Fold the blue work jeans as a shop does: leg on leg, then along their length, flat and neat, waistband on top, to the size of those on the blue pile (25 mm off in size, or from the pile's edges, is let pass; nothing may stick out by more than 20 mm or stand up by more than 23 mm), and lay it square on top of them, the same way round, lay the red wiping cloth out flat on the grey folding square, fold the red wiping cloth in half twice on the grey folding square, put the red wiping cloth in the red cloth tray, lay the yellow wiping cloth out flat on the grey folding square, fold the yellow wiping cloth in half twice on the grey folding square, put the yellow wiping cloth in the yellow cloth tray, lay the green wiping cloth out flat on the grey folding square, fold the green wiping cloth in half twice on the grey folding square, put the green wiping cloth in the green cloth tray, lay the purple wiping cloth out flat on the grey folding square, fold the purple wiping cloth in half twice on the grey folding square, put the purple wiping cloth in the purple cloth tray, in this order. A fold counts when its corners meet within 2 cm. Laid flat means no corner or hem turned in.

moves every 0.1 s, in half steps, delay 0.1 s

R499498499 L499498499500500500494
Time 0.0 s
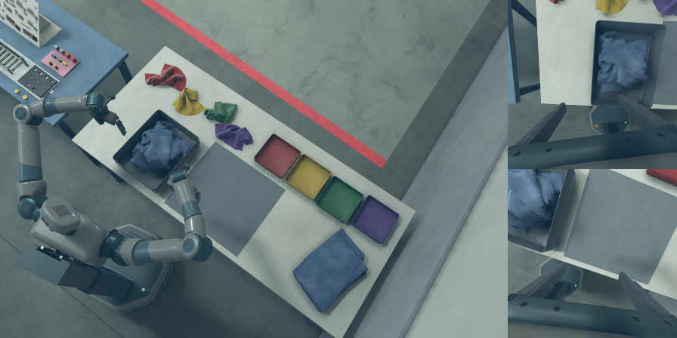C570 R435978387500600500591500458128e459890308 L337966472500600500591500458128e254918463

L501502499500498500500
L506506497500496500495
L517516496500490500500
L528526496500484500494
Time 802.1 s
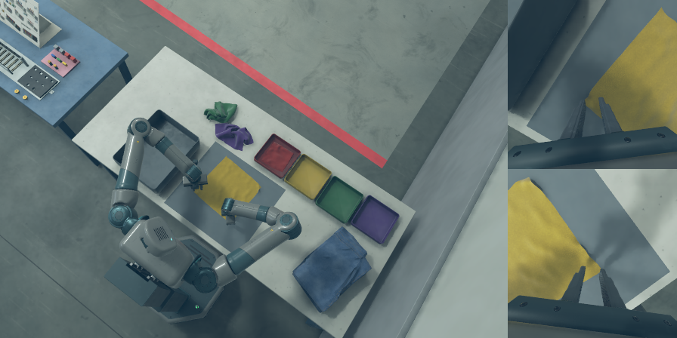C570 R490999372501600500510500400034e557932340 L443999415500600499599501514032e378938457

R501528499 L500526497
R501520499e507530495 L499520499
R499516499 L500516500
hold
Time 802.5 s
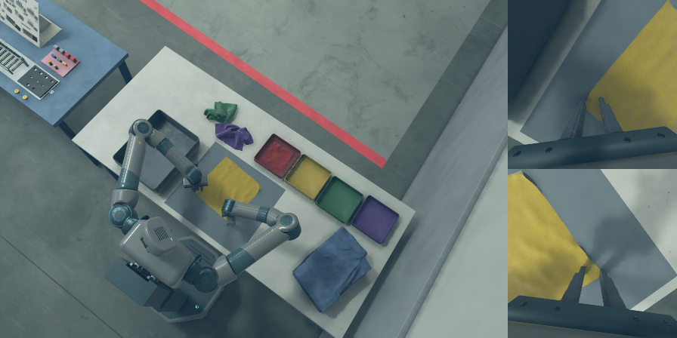C570 R491999372501600500510500400034e558937340 L443999415500600499599500513032e379941457

hold
hold
R500504497500500500497 L499506499500500500497
L499506499500500500496
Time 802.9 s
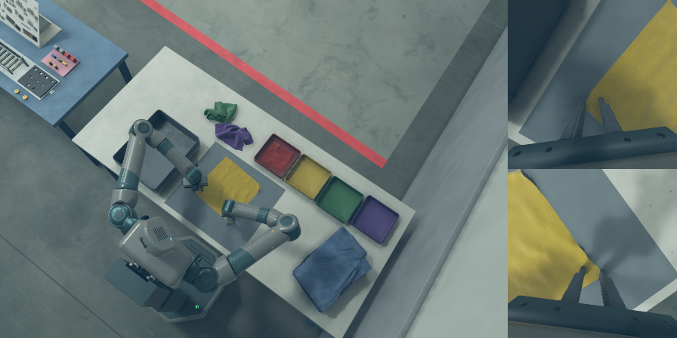C570 R490999372501600500510500400034e558939340 L443999415500600500599500513032e379941457

R499506499
hold
R499506499500500500497 L501506499500500500497
R499506501
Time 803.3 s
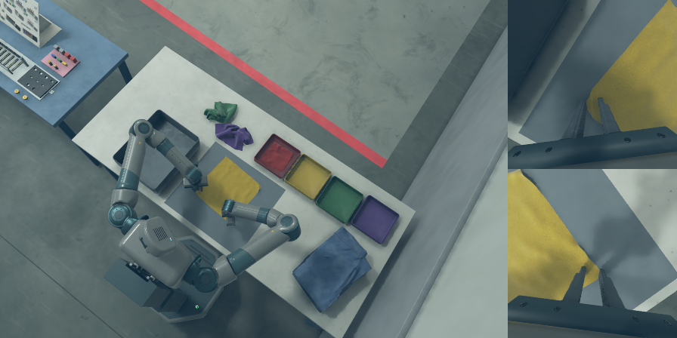C570 R490999372501600500510500400029e558939340 L443999415500600500599500513026e379941457

R499506504500500500495 L506506500500500500497
R499506507 L507506501
R499506507500500500496 L510504501500500500496
R499506507
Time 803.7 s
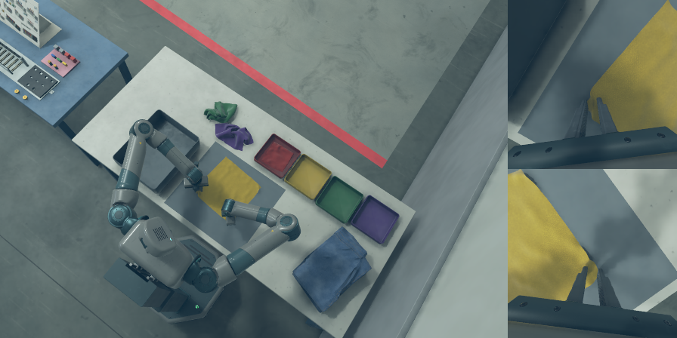C570 R490999373501600500510500400020e558939340 L444999415500600500599500513019e380942457

L506504500
hold
R499506501
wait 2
R500506500500500500495 L501504499500500500494
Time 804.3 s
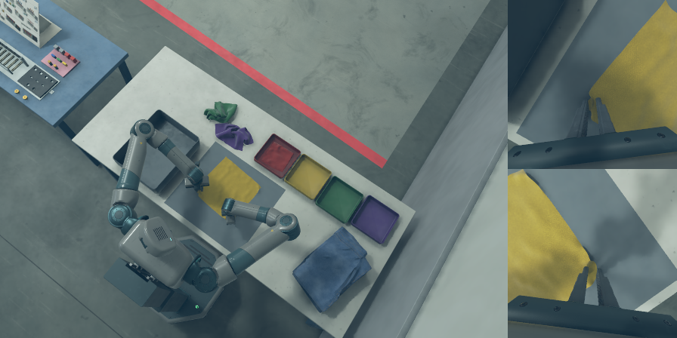C570 R490999374501600500510500400020e557939340 L445999415500600500599500513019e381942457

R499506501
R500506503500500500491 L503506500500500500497
R499506504 L506506500
R499506507500500500497 L507506501500500500497
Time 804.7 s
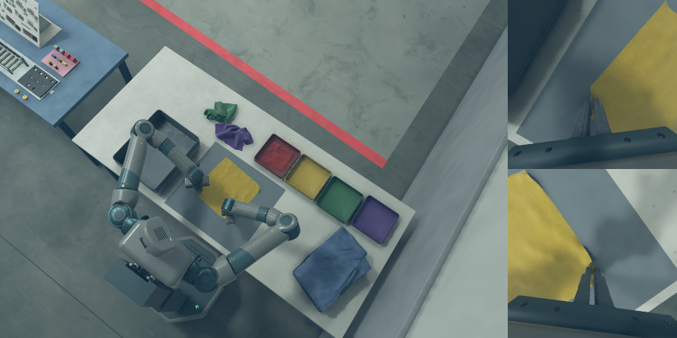C570 R490999374501600500510500400009e557939341 L445999415500600500599500513009e381942457

R498506509 L508506500
R499506510500500500495 L508506500500500500495
R499506510
hold
